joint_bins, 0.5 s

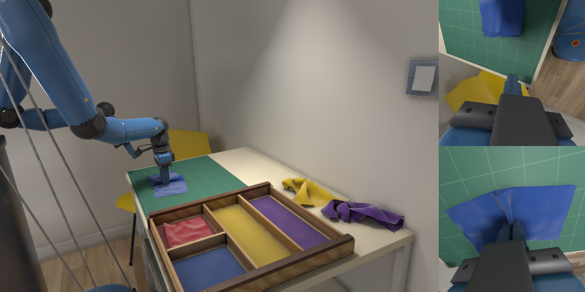R joints -41 15 65 0 -80 41, 413 70 807, 0 0 -100, -1 -100 0, 10. L joints 13 -30 119 5 -67 -105, 330 253 877, 38 0 -93, -92 1 -38, 0. Torso joints 797. Base. Camera 195 -1021 1286, 37 88 -31, 91 -41 -7

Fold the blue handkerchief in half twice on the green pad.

128 127 131 128 126 128 14 128 128 128 128 128 128 0 128 128 128 128
